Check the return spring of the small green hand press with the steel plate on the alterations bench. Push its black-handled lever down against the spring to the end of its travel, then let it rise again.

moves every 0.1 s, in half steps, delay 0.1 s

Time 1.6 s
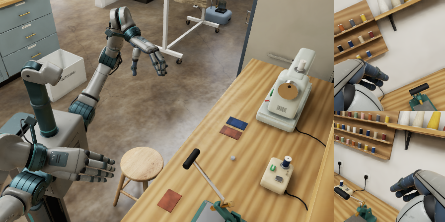C540 R462655380537582543593471476093t515490622i521603619m504605623r487605619l472601598e383697338 L493647480510591460415529544093t515510622i521397619m504395623r487394619l472398598e445680559

hold
Lt507496501i500497499m500499500
Lt534477501i501491496m500490498r500496499
Lt556447489i503477487m500481494r498486493l497496497
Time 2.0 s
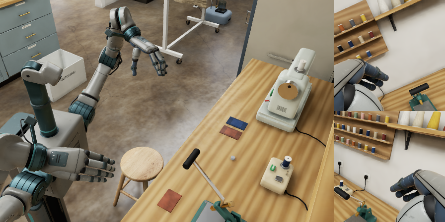C540 R462655380537582543593471476093t515490622i521603619m504605623r487605619l472601598e383697338 L493647480510591460415529544093t517509622i521396619m504395623r487394619l472398598e445680559

Lt550422469i505471479m500465482r497476485l494491493
Lt514414455i504474478m500470481r496471477l491485487
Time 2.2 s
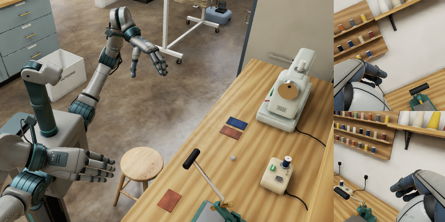C540 R462655380537582543593471476093t515490622i521603619m504605623r487605619l472601598e383697338 L493647480510591460415529544080t563476619i523380611m504380619r486385615l470396597e445680559

Lt485435462r497479481l492486485
Lt476465480m501491491
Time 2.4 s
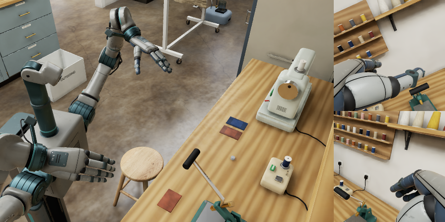C540 R462655380537582543593471476093t515490622i521603619m504605623r487605619l472601598e383697338 L493647480510591460415529544042t577418586i526363596m504358605r484365601l464386589e445680559

Lt486489495m501494494l498497495
Lt493496499r499499498l499499499
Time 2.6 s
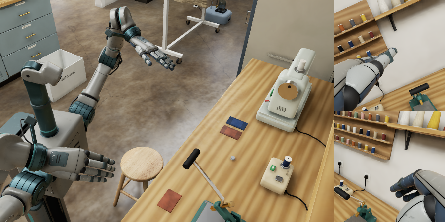C540 R462655380537582543593471476093t515490622i521603619m504605623r487605619l472601598e383697338 L493647480510591460415529544026t560398575i526360593m504354601r483360594l461381582e445680559

L508510488501500498500m500497497
L521526470502500496500m500499499e527512495
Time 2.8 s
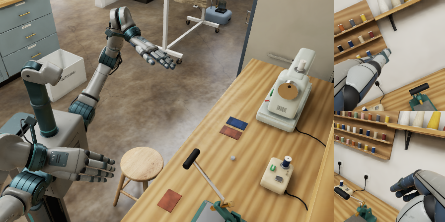C540 R462655380537582543593471476093t515490622i521603619m504605623r487605619l472601598e383697338 L493647480510591460415529544026t557397575i526360592m505351598r483359594l461380581e445680559

L533544454503500495500e542520491
L544558443503498493500t501500500e537518493
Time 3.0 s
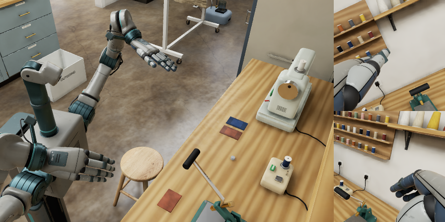C540 R462655381537582543593471476093t515490622i521603619m504605623r487605619l472601598e383697338 L496651476512591461415530544026t556396574i526360592m505350597r482359593l461380581e450682558

L547562438504498491500e527510490
L546562435505498489500e525504485
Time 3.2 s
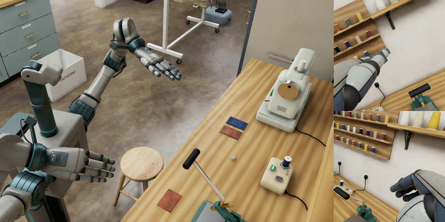C540 R462655380537582543593471476093t515490622i521603619m504605623r487605619l472601598e383697338 L501657469515591463416532544026t557396574i526360592m505350597r482359593l461380581e453683557

L546562435506498487500t499500500e526502481
L548562434507498486500e525498479
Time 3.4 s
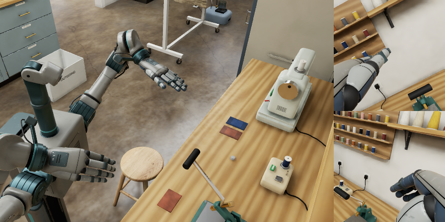C540 R462655381537582543593471476093t515490622i521603619m504605623r487605619l472601598e383697338 L506664462519592465417534544026t558397574i526360592m505350597r482359593l461380581e455683555

L548562436506498487500e522494477
L547560438506498487500
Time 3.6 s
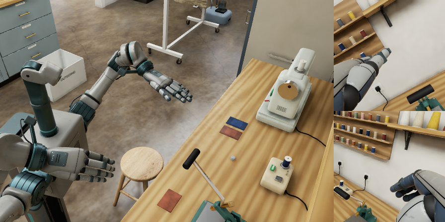C540 R462655380537582543593471476093t515490622i521603619m504605623r487605619l472601598e383697338 L510669457523592467418536544027t558397574i526360592m505350597r482359593l461380581e457683554

L547562438506498487500t498499500
L546562440506498487500t500500501
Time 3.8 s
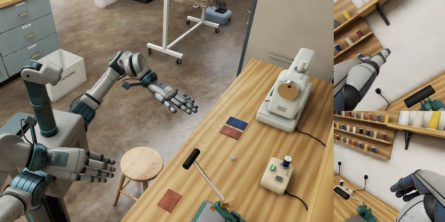C540 R462655380537582543593471476093t515490622i521603619m504605623r487605619l472601598e383697338 L517677449528591470420540545026t556396574i526360592m505350597r482359593l461380581e461682549

L546564440506498487500t501500500
L549566437506498487500t500500501
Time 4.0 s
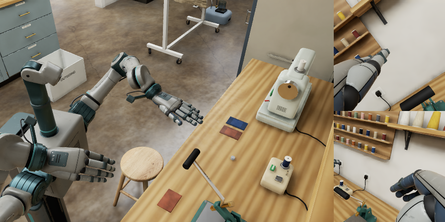C540 R462655380537582543593471476093t515490622i521603619m504605623r487605619l472601598e383697338 L522684442533591473421542546026t556396575i526360592m505350597r482359593l461380581e464681545

L550564440504500491500t501500500e537506453
L548558445503500493500t499500500e536510455
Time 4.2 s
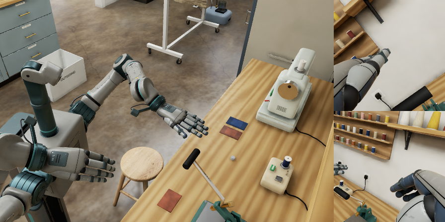C540 R462655380537582543593471476093t515490622i521603619m504605623r487605619l472601598e383697338 L527691435536590475423544546026t556396575i526360592m505350597r482359593l461380581e468681539

L543554456e529510461
L534552465t497499500e525512470
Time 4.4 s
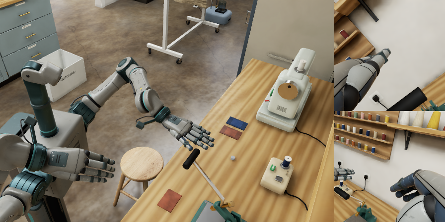C540 R462655380537582543593471476093t515490622i521603619m504605623r487605619l472601598e383697338 L533698429538589476424545547027t557397574i526360592m505350597r482359593l461380581e471682535

L530548474t500499500
L526542481t500499500
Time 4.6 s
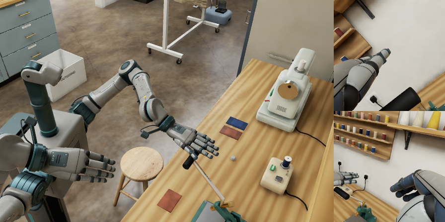C540 R462655380537582543593471476093t515490622i521603619m504605623r487605619l472601598e383696338 L536703426538589476424545547026t555396575i526360592m505350597r482359593l461380581e474684532

L519528489t502501500
L509512495t501500500
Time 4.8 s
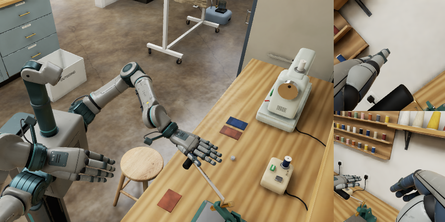C540 R462655380537582543593471476093t515490622i521603619m504605623r487605619l472601598e383697338 L538707425538589476424545547026t556396574i526360592m505350597r482359593l461380581e474684531

L500502500t499500500
Lt499500500
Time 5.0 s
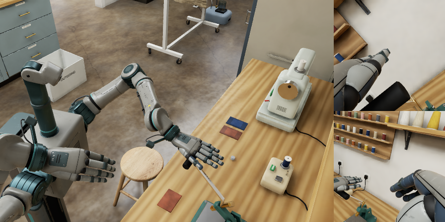C540 R462655380537582543593471476093t515490622i521603619m504605623r487605619l472601598e383697338 L539708424538589476424545547026t557397574i526360592m505350597r482359593l461380581e475685530

Lt498499500
hold
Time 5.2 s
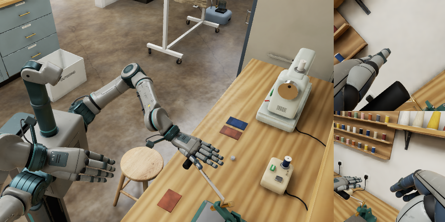C540 R462655380537582543593471476093t515490622i521603619m504605623r487605619l472601598e383697338 L539708424538589476424545547027t557397574i526360592m505350597r482359593l461380581e475685531

L500504500t496498500
L499518502t501500500
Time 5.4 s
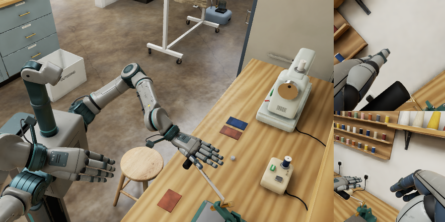C540 R462655380537582543593471476093t515490622i521603619m504605623r487605619l472601598e383697338 L539709424538589476424545547026t555396574i526360592m505350597r482359593l461380581e475685531

L496534503
L491540505
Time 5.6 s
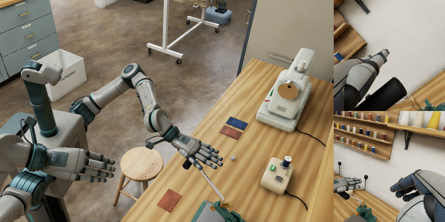C540 R462655380537582543593471476093t515490622i521603619m504605623r487605619l472601598e383697338 L539712424539589476424545547026t556396574i526360592m505350597r482359593l461380581e475686531

L482544509499500497500
L469550519497500496500t499500500e499524530
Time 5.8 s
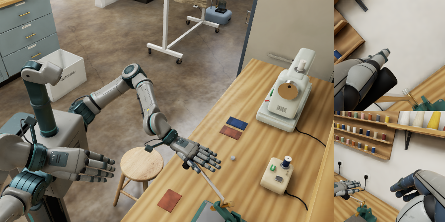C540 R462655380537582543593471476093t515490622i521603619m504605623r487605619l472601598e383697338 L537716425539589476425546547026t556396574i526360592m505350597r482359593l461380581e475687533

L461564526497500496500e498532537
L459576531498500495500e497536540
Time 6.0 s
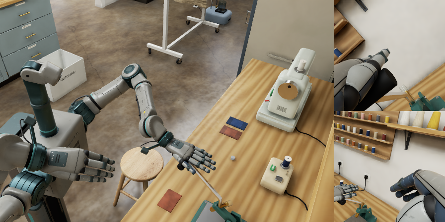C540 R462655381537582543593471476093t515490622i521603619m504605623r487605619l472601598e383697338 L532722428541588474425548546026t555396574i526360592m505350597r482359593l461380581e475690538

L457586531498500495500e497538539
L458596529498498495500t499500500e502546534
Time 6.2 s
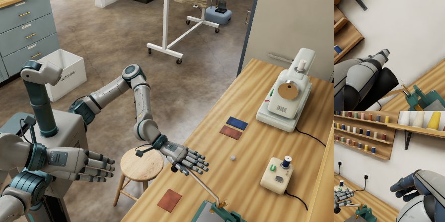C540 R462655381537582543593471476093t515490622i521603619m504605623r487605619l472601598e383697338 L528730431543586473427551545026t555396574i526360592m505350597r482359593l461380581e474694542

L462600524498498495500
L467598518497500496500t501500500
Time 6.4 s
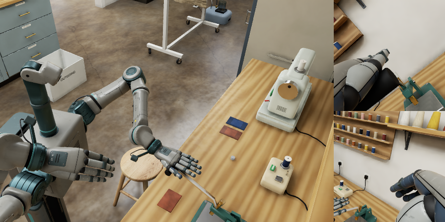C540 R462655381537582543593471476093t515490622i521603619m504605623r487605619l472601598e383697338 L524738434545585472427553544026t555396574i526360592m505350597r482359593l461380581e474697544

L474588512497500496500
L479576508500500496500
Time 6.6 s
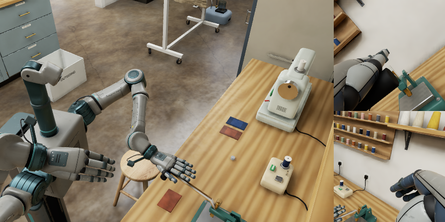C540 R462655381537582543593471476093t515490622i521603619m504605623r487605619l472601598e383697338 L521748435546584471428554544026t556396574i526360592m505350597r482359593l461380581e475702546

L486564507499500497500t499500501
L491554505
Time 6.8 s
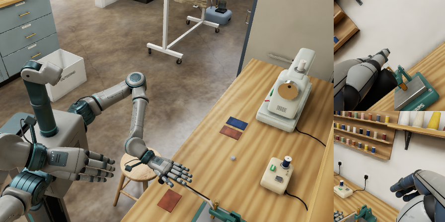C540 R462655381537582543593471476093t515490622i521603619m504605623r487605619l472601598e383697338 L519755436547583471429556544026t556396574i526360592m505350597r482359593l461380581e476706546

L496542503
L498542504
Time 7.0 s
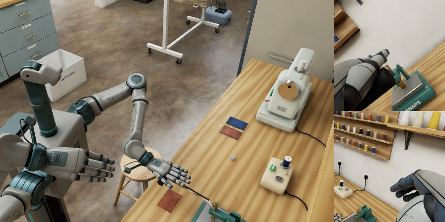C540 R462655380537582543593471476093t515490622i521603619m504605623r487605619l472601598e383696338 L518757436548582470429557543025t554395574i526360592m505350597r482359593l461380582e477708546

L500542504503500499500t501501500
hold
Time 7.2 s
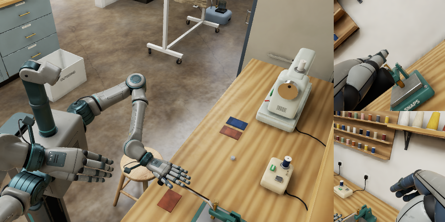C540 R461655380537582543593471476093t515490622i521603619m504605623r487605619l472601598e383697338 L518757436547583470428556542025t552395574i526360592m505350597r482359593l461380582e477708546

Lt503502500
L499534502t505502501
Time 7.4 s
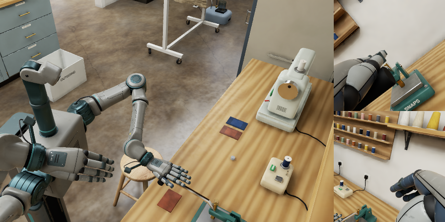C540 R461655381537582543593471476093t515490622i521603619m504605623r487605619l472601598e383697338 L518757436546583470428555542024t550394574i526360592m505350597r482359593l461380582e477708546

L502514501504502495500t505502501
L505490498t505502501
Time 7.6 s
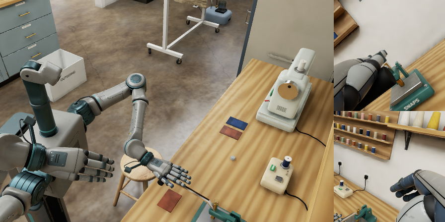C540 R462655380537582543593471476093t515490622i521603619m504605623r487605619l472601598e383697338 L518757436545584470427553543025t553395574i526360592m505350597r482359593l461380582e476708546

L512462497503500495500t506503501
L519436493502500496500
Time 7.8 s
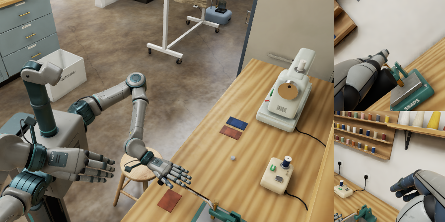C540 R462655381537582543593471476093t515490622i521603619m504605623r487605619l472601598e383697338 L519753436545584471428554544026t556396575i526360592m505350597r482359593l461380582e476706546

L523422489503500499500
L527414484504500502500
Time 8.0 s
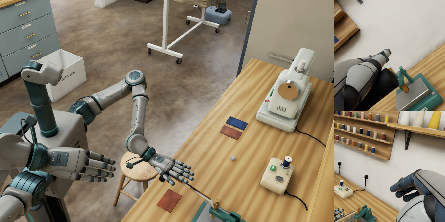C540 R462655381537582543593471476093t515490622i521603619m504605623r487605619l472601598e383697338 L521748435545585472428553544027t558398575i526360592m505350597r482359593l461380582e475704546

L536410479505500504500t501500500
L542414476504500506500t500500499
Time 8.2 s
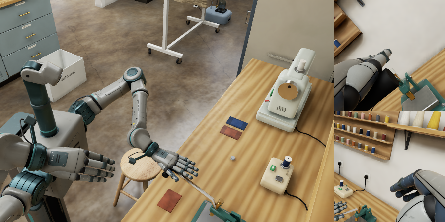C540 R462655380537582543593471476093t515490622i521603619m504605623r487605619l472601598e383697338 L525736433543586474427551545028t559398575i526360592m505350597r482359593l461380582e474696543

L543420474502500505500t498499499e501466470
L541430473503500504500
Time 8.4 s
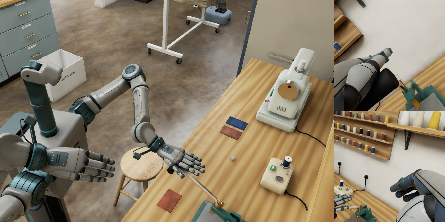C540 R462655380537582543593471476093t515490622i521603619m504605623r487605619l472601598e383697338 L530727430541587475425548545028t559398574i526360592m505350597r482359593l461380581e474691540

L539442474503500504500t494497500
L534448474t498499500
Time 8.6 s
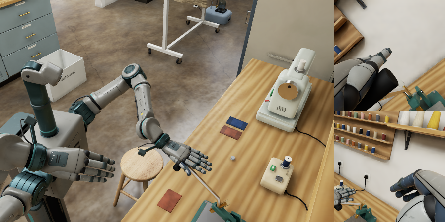C540 R462655380537582543593471476093t515490622i521603619m504605623r487605619l472601598e383697338 L534720427540589476424546546027t557397574i526360592m505350597r482359593l461380581e475688536

L527460480500500500500t498499500
L519464489500500500500t501500499
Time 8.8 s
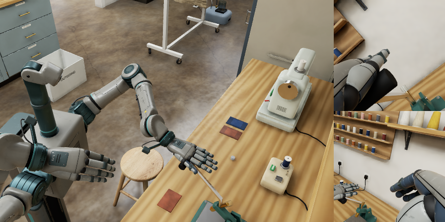C540 R462655380537582543593471476093t515490622i521603619m504605623r487605619l472601598e383697338 L537715425539589476424546546026t555396574i526360592m505350597r482359593l461380581e475686532

L502458501
L483448512t501500500
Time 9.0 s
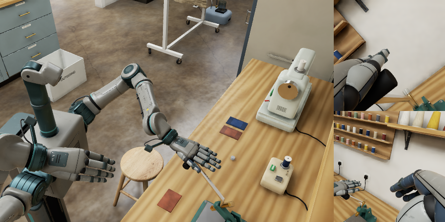C540 R462655380537582543593471476093t515490622i521603619m504605623r487605619l472601598e383697338 L538711424539589476424545546026t556396574i526360592m505350597r482359593l461380582e474685532

L459442525e478486527
L441446536500500500500e472488540
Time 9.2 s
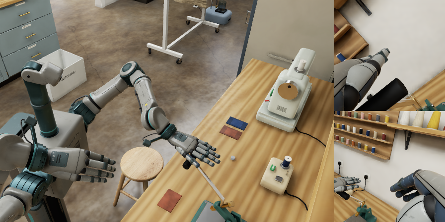C540 R462655380537582543593471476093t515490622i521603619m504605623r487605619l472601598e383697338 L534705427539589476424546546026t556396574i526360592m505350597r482359593l461380581e472683534

L430456545t501500500e466490548
L423464550e459494554
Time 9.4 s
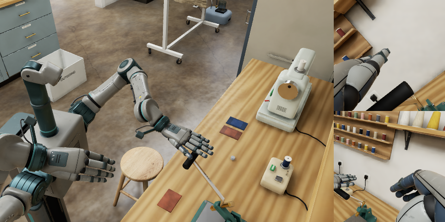C540 R462655380537582543593471476093t515490622i521603619m504605623r487605619l472601598e383697338 L526700432539589476424546546026t557396574i526360592m505350597r482359593l461380581e468682540

L415472553e456500557
L414478550e458504553
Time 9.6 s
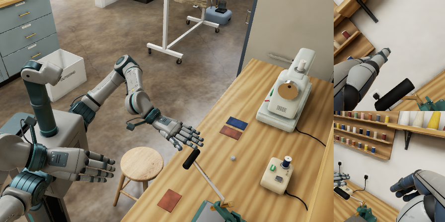C540 R462655380537582543593471476093t515490622i521603619m504605623r487605619l472601598e383697338 L517696437539589476424546546026t558397574i526360592m505350597r482359593l461380581e464682546

L425486542t498500501
L445490532
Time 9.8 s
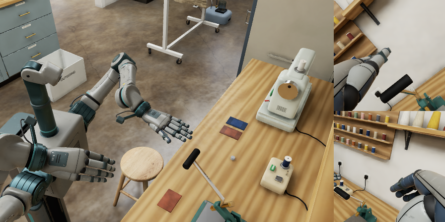C540 R462655381537582543593471476093t515490622i521603619m504605623r487605619l472601598e383697338 L509695442540588475424547546027t558397574i526360592m505350597r482359593l461380581e459682551

L472496518
Lt499499500
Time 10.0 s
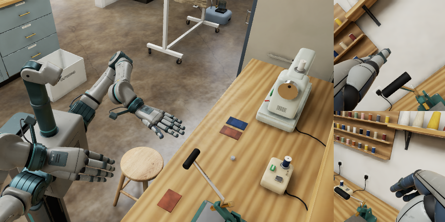C540 R462655381537582543593471476093t515490622i521603619m504605623r487605619l472601598e383697338 L505694445539589476424546546026t556396575i526360592m505350597r482359593l461380581e457683553

L501502498
hold
